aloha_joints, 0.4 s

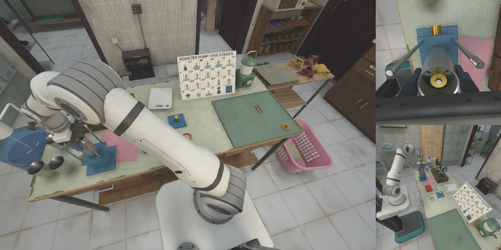R joints -52 44 80 0 56 -36, 451 496 215, 0 0 -100, 100 -4 0, 60. Torso joints 580. Base. Camera -7 129 801, 56 -17 -81, -30 -96 0
[-0.903, 0.761, 1.403, 0.001, 0.978, -0.630, 0.54, 0.580, 0.000, 0.000, 0.000]

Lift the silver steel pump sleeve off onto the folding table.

[-0.902, 0.740, 1.389, 0.001, 1.012, -0.631, 0.45, 0.580, 0.000, 0.000, 0.000]
